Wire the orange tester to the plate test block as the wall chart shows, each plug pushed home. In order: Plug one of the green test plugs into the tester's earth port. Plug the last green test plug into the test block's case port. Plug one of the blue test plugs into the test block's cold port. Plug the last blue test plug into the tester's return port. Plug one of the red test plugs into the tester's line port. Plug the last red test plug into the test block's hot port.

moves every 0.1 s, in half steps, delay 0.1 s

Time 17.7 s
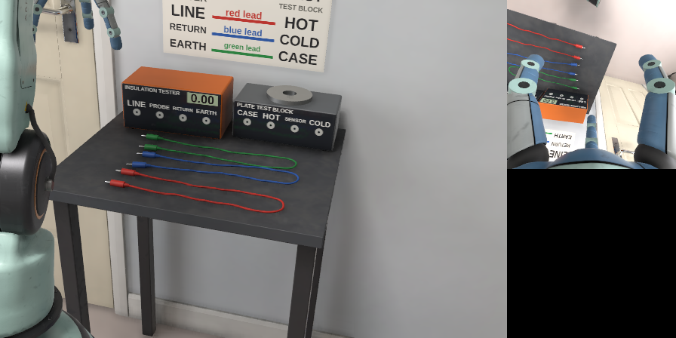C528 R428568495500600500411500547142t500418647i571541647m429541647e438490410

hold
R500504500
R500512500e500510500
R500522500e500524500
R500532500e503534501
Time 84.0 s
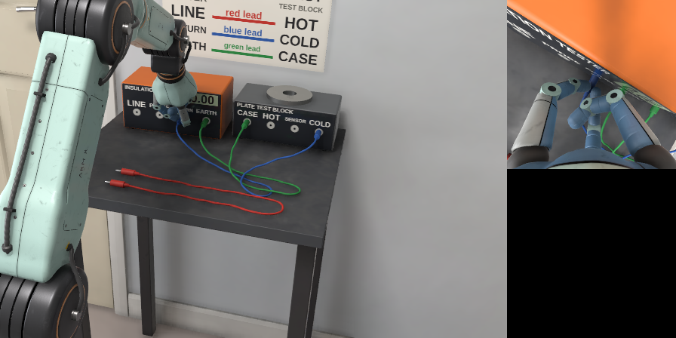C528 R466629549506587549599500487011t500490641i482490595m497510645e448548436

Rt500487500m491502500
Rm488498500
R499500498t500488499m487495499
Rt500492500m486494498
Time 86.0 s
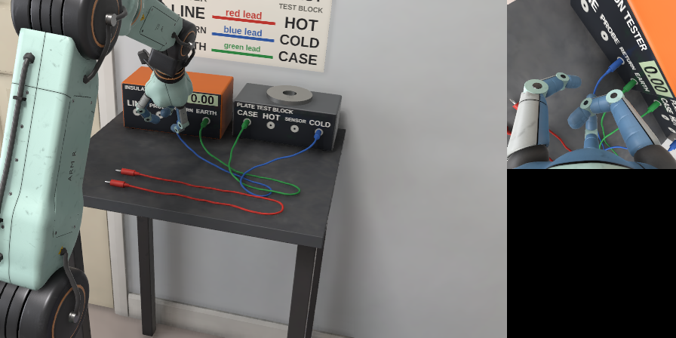C528 R461623532487586549596497529030t500474640i482490595m480512646e447542421

R473512444502416499500
R473518444502416499500
R470526443503418501500
R470536443503424501500
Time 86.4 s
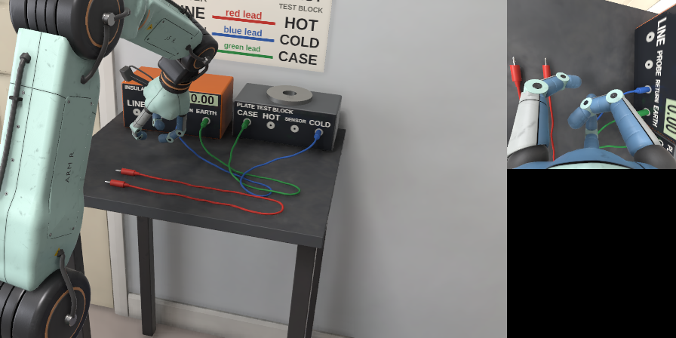C528 R454626519462586534559494580030t500474640i482490595m480512646e448542421

R475546454500444500500
R483548470498468501500
R493530486
R499512496500496500500
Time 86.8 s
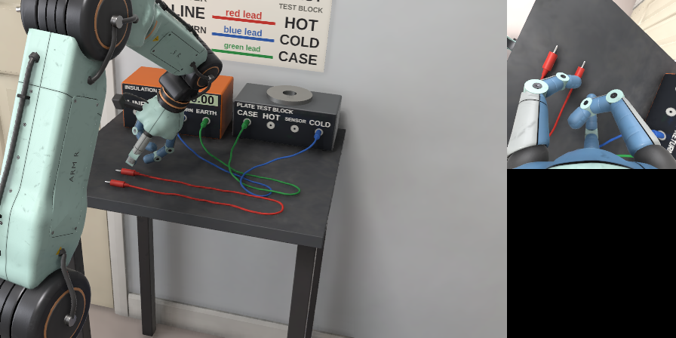C528 R448634508451586517522493597030t500474640i482490595m480512646e449543424

R500502500
hold
Rt500495500m508495500
Rm511494498
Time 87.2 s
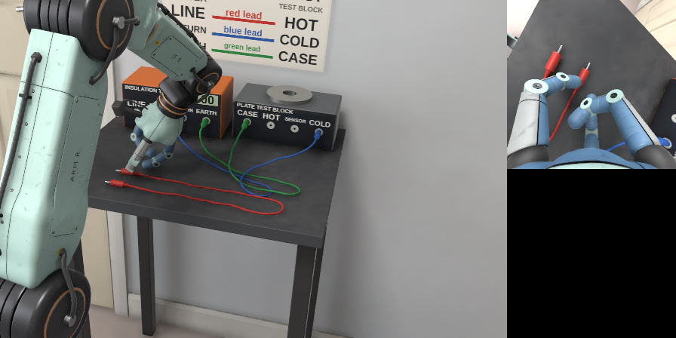C528 R448636508451586517520493598030t500474640i482490595m480512646e450544425

Rt500496500m512493497
Rm513493495
Rm510494496
hold
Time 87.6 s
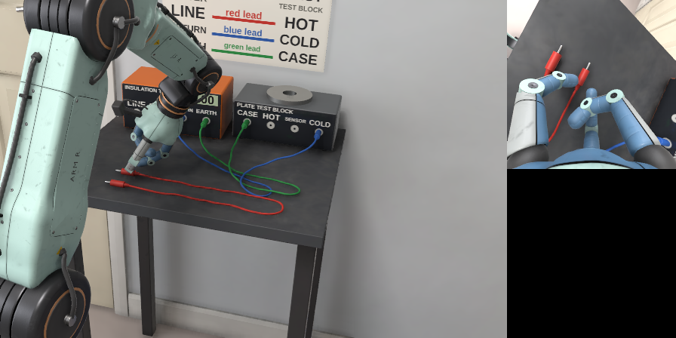C528 R448636508451586516520493598023t500470640i482490595m494504643e450544425

hold
hold
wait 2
R497508499500504500500
R494518499498506501500
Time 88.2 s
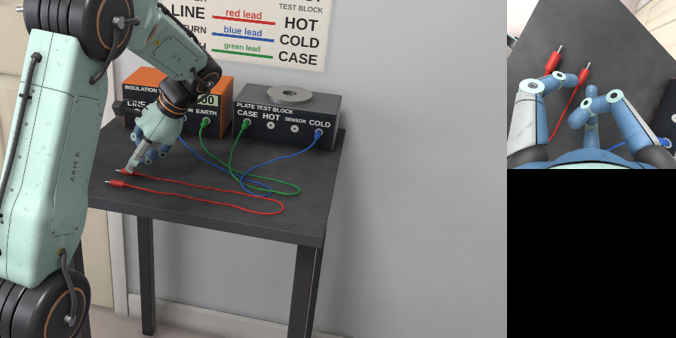C528 R448636508451586516520493598019t500470640i482490595m499501641e450544425

R496522498
R499520498
R500512500
R500508500
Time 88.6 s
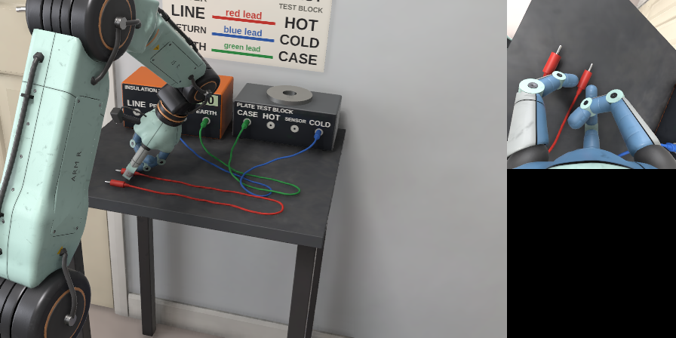C528 R447640508451585517523494597019t500470640i482490595m499501641e450544426

Rt500502497
Rt500501497
Rt500500497
Rt500501497
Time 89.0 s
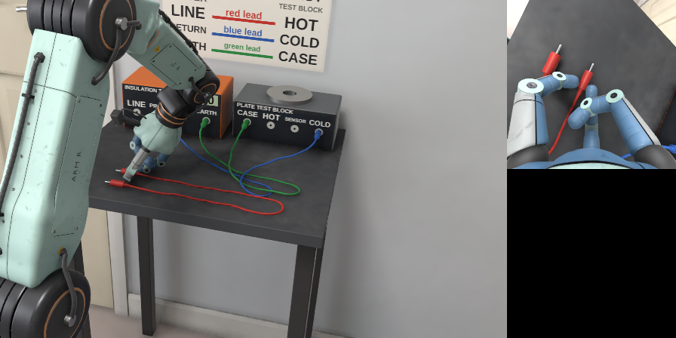C528 R447641508451585517523494597017t500471638i482490595m500500641e450544426

Rt500509500m499501502
Rt500514502m498501502
Rt500513503m497501503
R498502501t500513502m495500503
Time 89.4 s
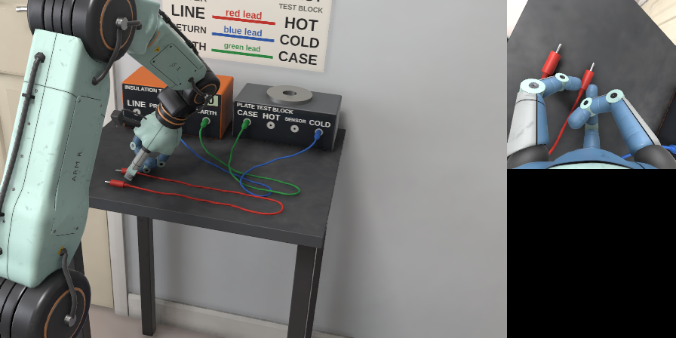C528 R447641508451585517523494597014t500477637i482490595m501501641e450544426

Rt500516499m494496502
Rt500518496m494491500
Rt500522490m495487497
Rt500521488m499485494
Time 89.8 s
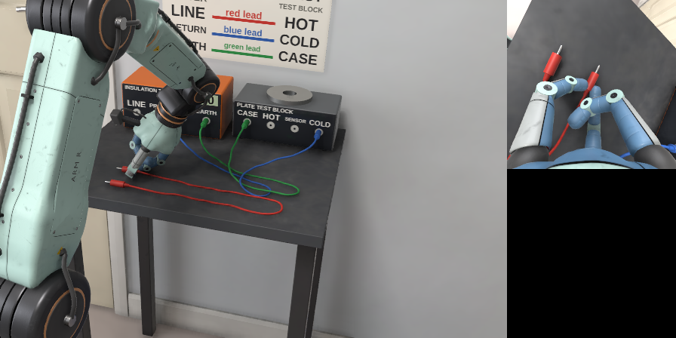C528 R447640507451585517523494597012t500486641i482490595m499508644e450544426

Rt500517490m502483492
Rt500512492m507480490
hold
hold
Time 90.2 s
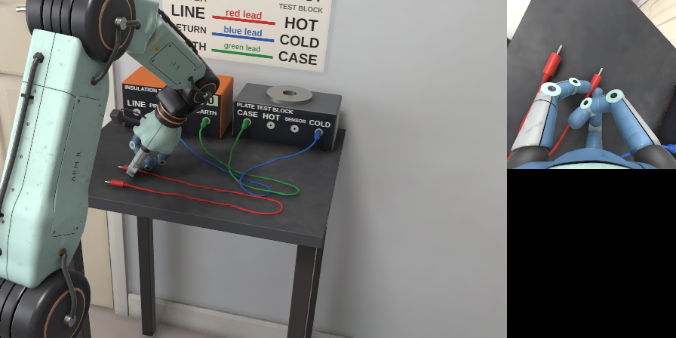C528 R447640507451585517523493597012t500491640i482490595m498512643e450544426

R499492506500502500500
R497478509500506500500
R490468518500520500500
R487466528500536500500
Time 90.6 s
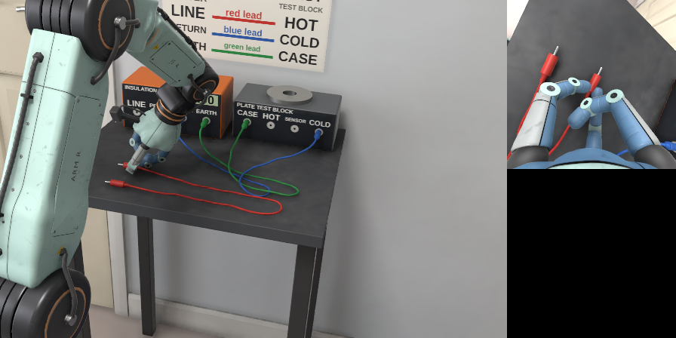C528 R447638509451585518525494597012t500490640i482490595m499511643e450544425

R485472536497548499500
R483478540497556499500
R481482541498558501500
R482486538498560501500
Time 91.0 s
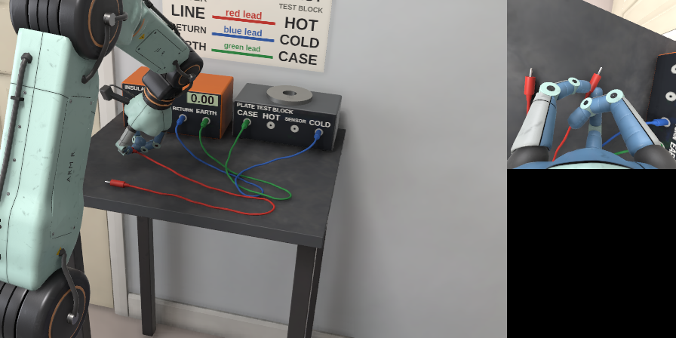C528 R444632516460586532556495583012t500490640i482490595m499511643e447542420

R484490537498562501500
R485492536498560501500
R484494537499560503500
R483494540499562503500
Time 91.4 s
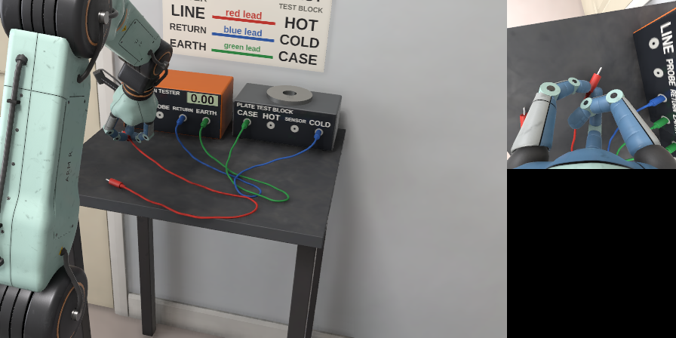C528 R440630526480587545589497545012t500490640i482490595m499511643e445541418

R484496544499562503500
R485498550499560503500
R488500551499552503500
R492502550501544502500
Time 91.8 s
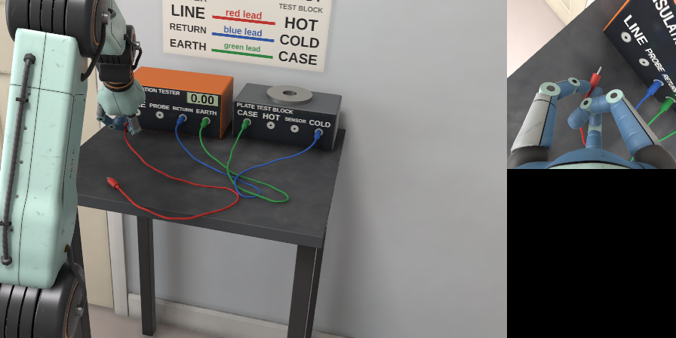C528 R438629535498587549600499506012t500490640i482490595m500511643e444542424

R496504545501526502500
R500504540500510500500
R503502527
R503500515
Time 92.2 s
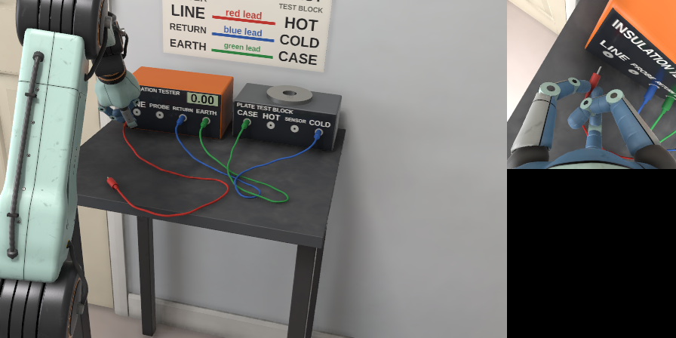C528 R437630545507587548599500485011t500490640i482490595m500510643e442546433

hold
hold
hold
hold
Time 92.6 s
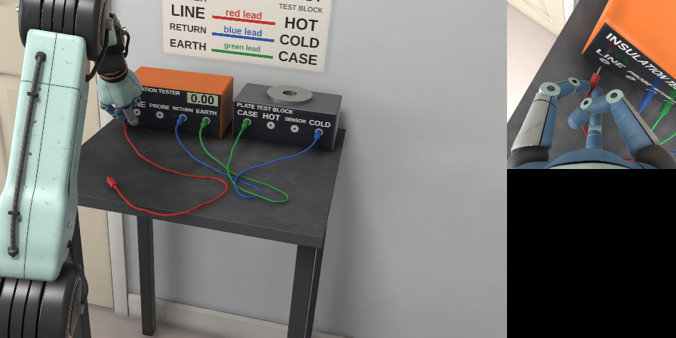C528 R437630547508587548599500485011t500490640i482490595m500510643e442547435

hold
R501500504498504501500
R501498509496508501500
R502500511494508502500
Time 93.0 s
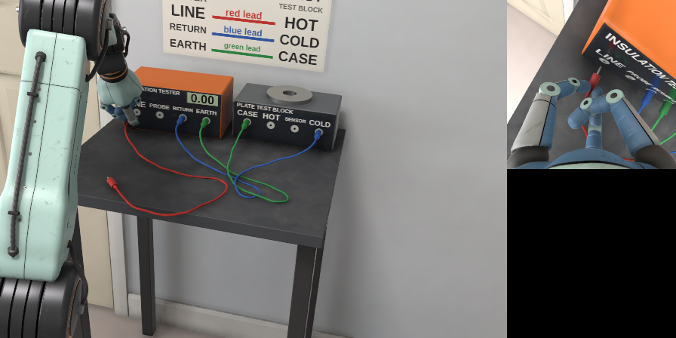C528 R437630547508587548599500484011t500490640i482490595m500510643e442547436

R502500511
R502500511
R500500507
R501500504
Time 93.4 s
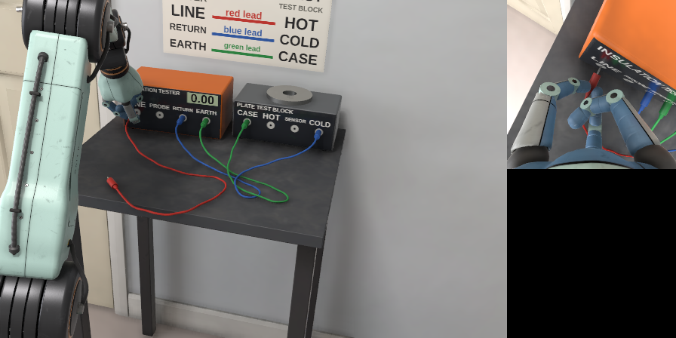C528 R438630550509589545598500480011t500490640i482490595m500510643e441549439

hold
Rt500498500m499487498
R500500500t500497498m501483496
Rt500494499m504482495
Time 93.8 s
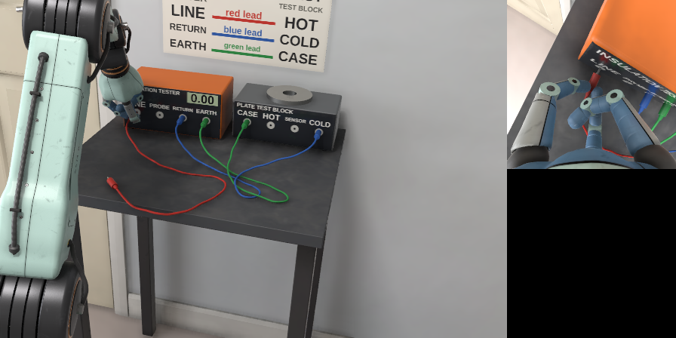C528 R438630550509589545598500480012t500489640i482490595m500510643e441549439

R501500504t500497498m506481492
R501500509t500503496m507481490
R500500512t500512494m508482488
R500500512
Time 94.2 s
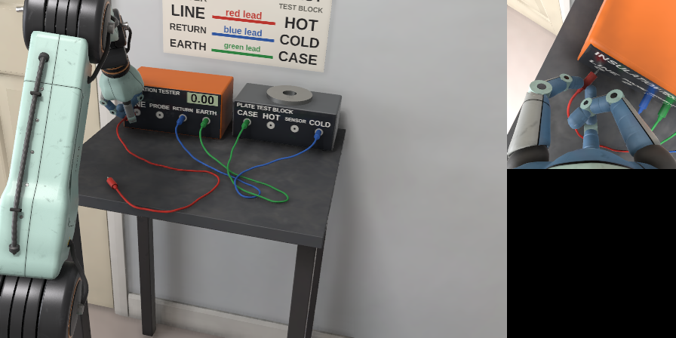C528 R438630551509589545598500480015t500478641i482490595m497499643e441549440

R500500512
R502500513m507504496
Rm511506494
Rm515507492
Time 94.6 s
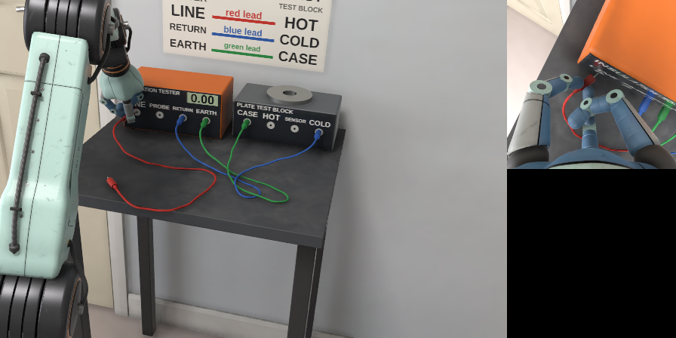C528 R438630552509589545598500481017t500479641i482490595m493498644e441550441

R502500503m516501490
Rt500506498m512491490
Rt500506498m505482493
Rm494490503
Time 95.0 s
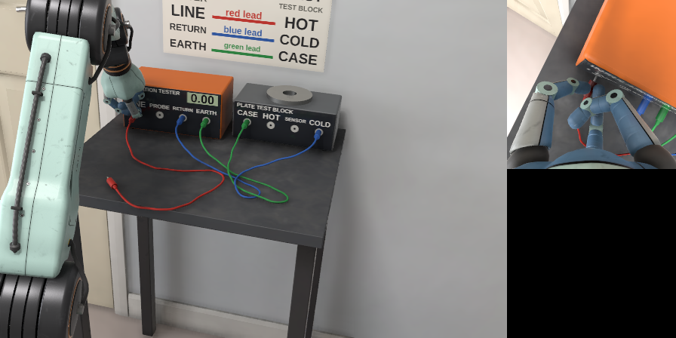C528 R438629553509589545598500480011t500491636i482490595m511504634e441551442

Rt500488504m489499508
Rt500484504m485504508
Rt500484503
Rt500491502m488505505
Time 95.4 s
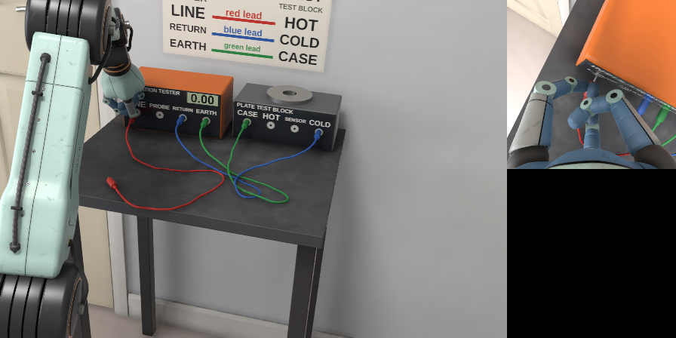C528 R438629553509589545598500480011t500483639i482490595m503500639e441551441

Rm487506505
Rm486506505
Rm486506504
Rt500500499m487507503
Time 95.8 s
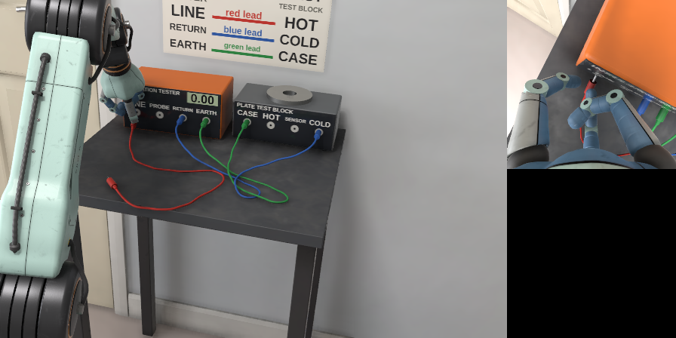C528 R438629553509589545598500480023t500474641i482490595m489506644e441551441

Rm494505501
Rm498503500
Rt500501500
Rm501500500
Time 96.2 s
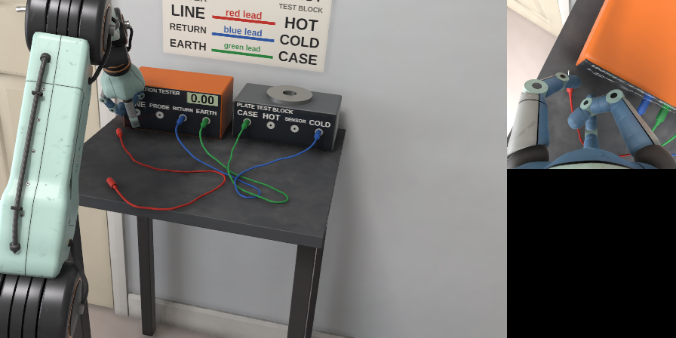C528 R438630553509589545598500480031t500474640i482490595m479512647e441551441

hold
hold
R495504496501488497500
R489508490502472496500
R487514487506454494500
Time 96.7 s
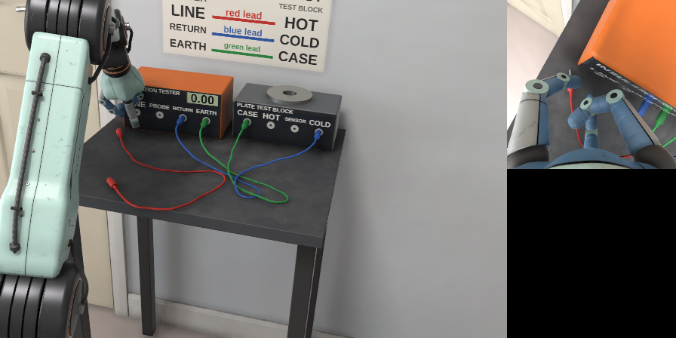C528 R437630553507588546599499487030t500475640i482490595m480512647e441550441

R487520487509442492500
R491524489507450493500
R494522494505464497500
R498512497502480499500
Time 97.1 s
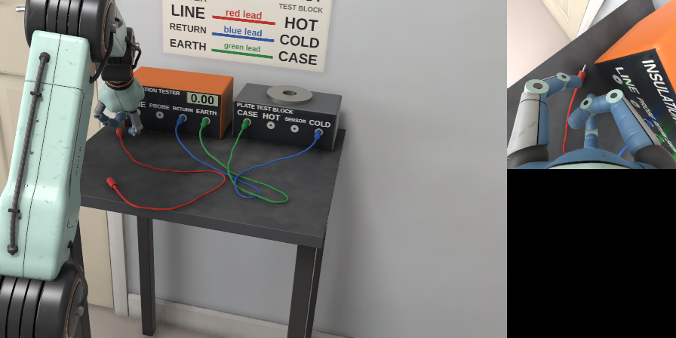C528 R434635550494586551597493523030t500475640i482490595m480512647e443549438

R499504498
hold
hold
Rt500494500m508495500
Rm511493498
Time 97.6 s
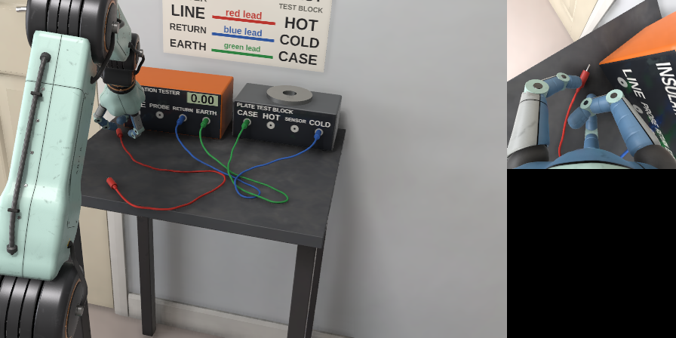C528 R434636550491586551596493529030t500475640i482490595m480512647e443549438

Rm512493497
Rt500499500m513493495
Rm510494496
hold
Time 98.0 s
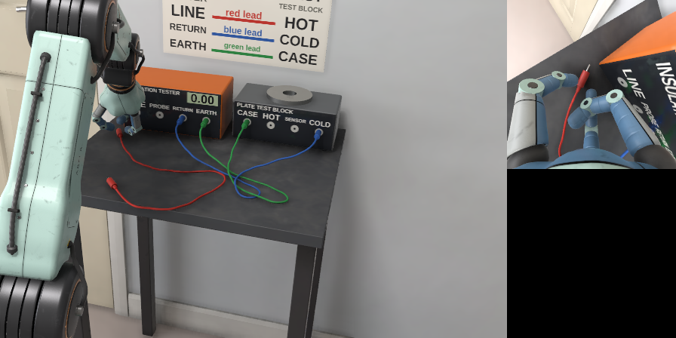C528 R434636550491586551596493529025t500469640i482490595m492505644e443549438

hold
hold
hold
R501510502500498500500m501500500
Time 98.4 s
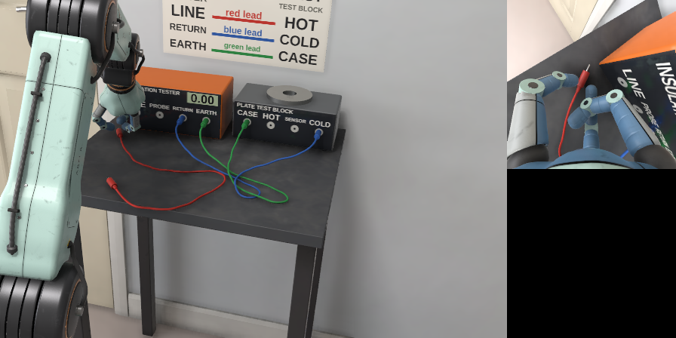C528 R434636550491586551596493529019t500470641i482490595m499500642e443549438

R501520502500496500500
R501522502
R501518502
R500514500
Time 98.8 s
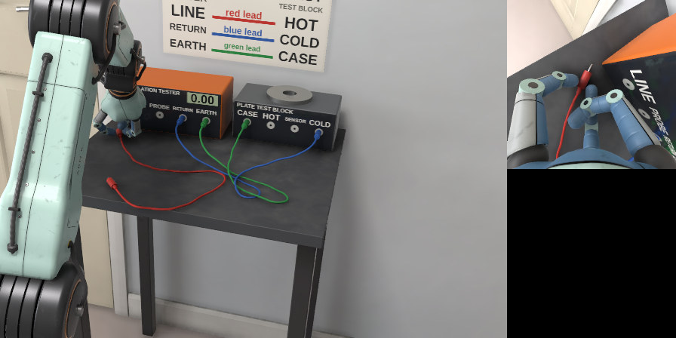C528 R434639550490586550595493530019t500470641i482490595m499501642e444549439

R502510499
R502508499t500501498
Rt500501497
Rt500499497
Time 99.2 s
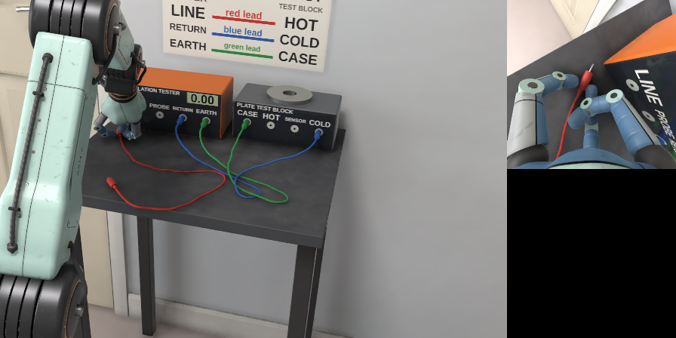C528 R434641550490586551595493530018t500471639i482490595m499501642e444550440

Rt500499497
Rt500500497m498501501
Rt500508499m496501501
Rt500514503m494502502
Rm493502503
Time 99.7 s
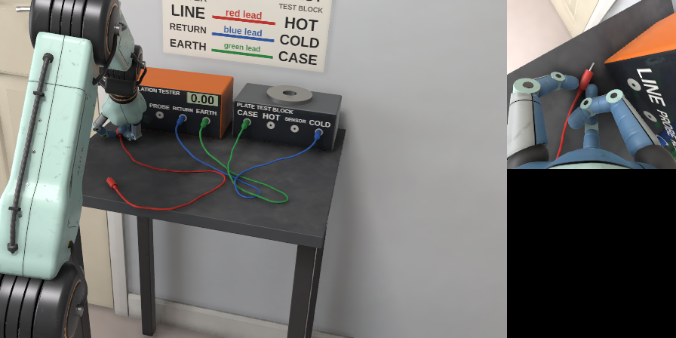C528 R434641550490586551595493530017t500472635i482490595m501500640e444550440

Rt500512504m492502505
Rt500514501m493498504
R501504502500500500500t500517498m494494503
Rt500521492m495488501
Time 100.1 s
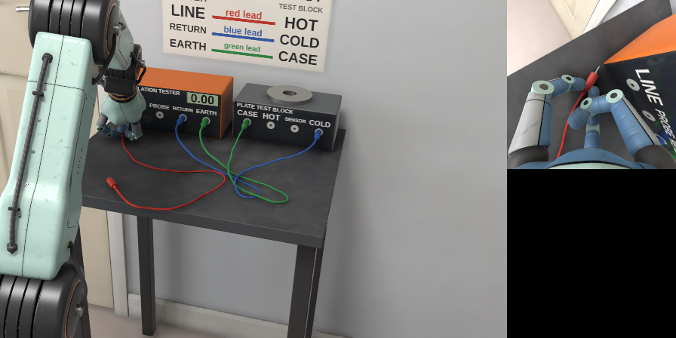C528 R434640550490586551595493530013t500483641i482490595m498506643e444550440

Rt500522488m499484498
Rt500518490m504481493
Rt500513492m509479488
hold
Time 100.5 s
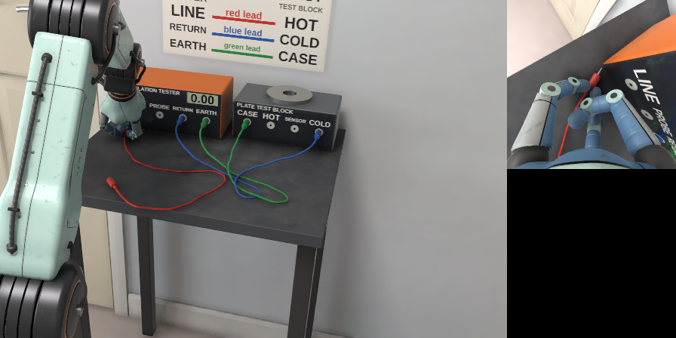C528 R434640550490585551595493530012t500489641i482490595m497510646e444550439

hold
hold
R500496493500502500500
R498480482498506501500
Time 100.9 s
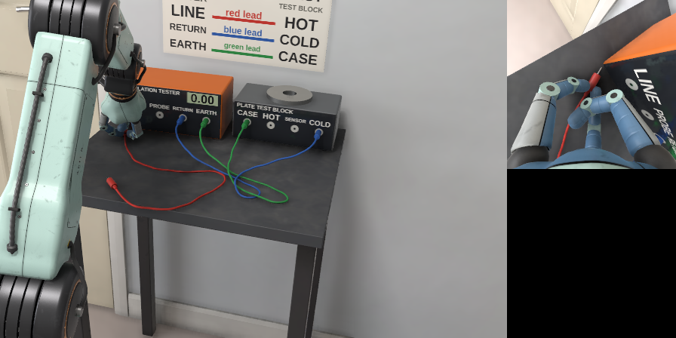C528 R434640550490585551595493530012t500488641i482490595m498509645e444550440

R497462471498520504500
R500454464496536505500t500499497m502485493
R508458468497544507500t500495499m503482492
R516466480497544507500t500493499m505481490
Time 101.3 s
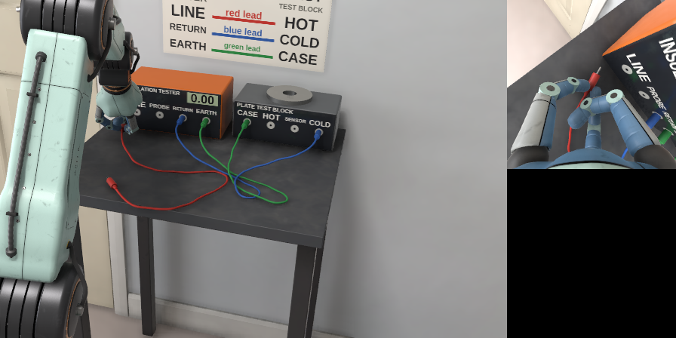C528 R434633544495586551599496516012t500488641i482490595m498508644e443546433

R513482506496532505500t500499497m507481488
R510498529498518504500t500507495m507483488
R507504529t500510496m501499499
R504502514t500509499m499506504
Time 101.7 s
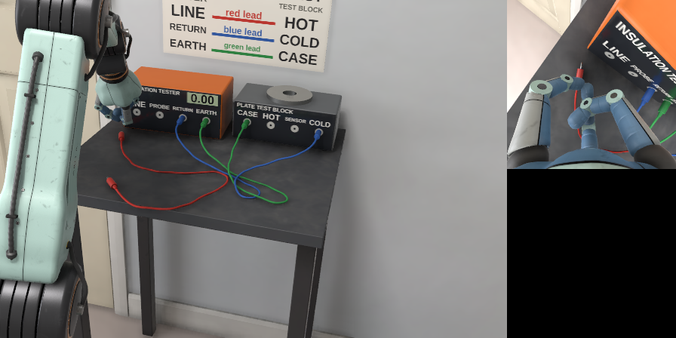C528 R437629545504587549600500491017t500480640i482490595m502492636e443546432

R498500494m498507505
Rt500505500m497505504
Rt500503500
hold
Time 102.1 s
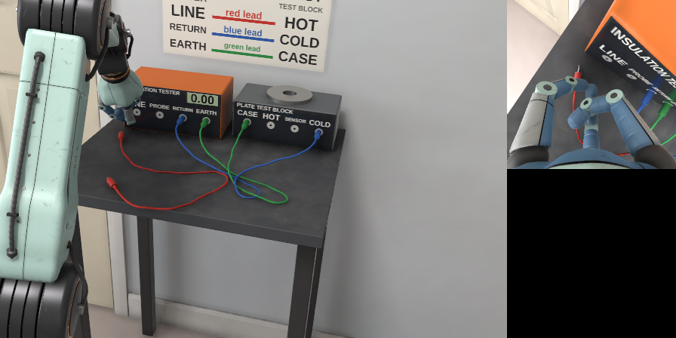C528 R437629545504587549600500491008t500486640i482490595m502499640e443546433

Rt500501500
R500502500499496498500
R497512499502482492500
R493522500503470486500
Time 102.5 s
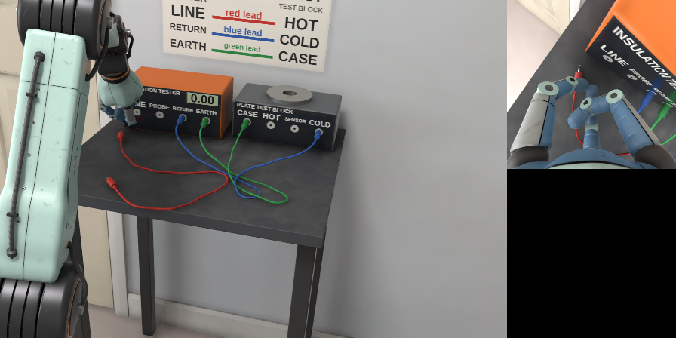C528 R437630546504587549600499494007t500486641i482490595m501500640e443546433

R493528500505464485500
R494528499506466487500
R499516498
R500504500501496497500
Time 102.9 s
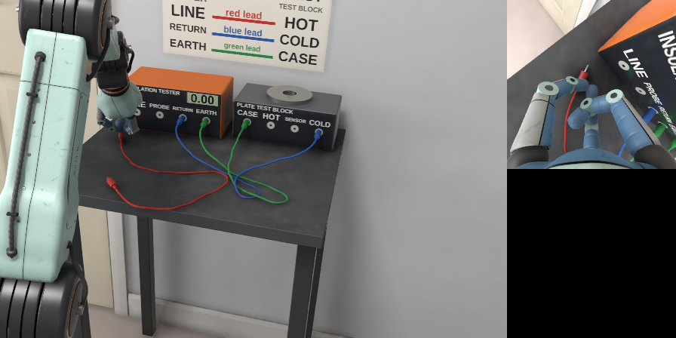C528 R436635545500585553598488518007t500486641i482490595m500501641e443546433

hold
hold
Rt500487500m486507506
Rm488506504
Rt500489500m488506503
